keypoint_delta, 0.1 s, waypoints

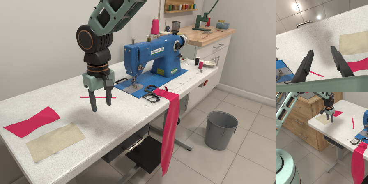R -115 340 509, 1 100 0, -73 0 -68, 47. Camera 425, 1 48 88, 100 -2 0

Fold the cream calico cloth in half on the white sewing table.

R401530450498500500498500500
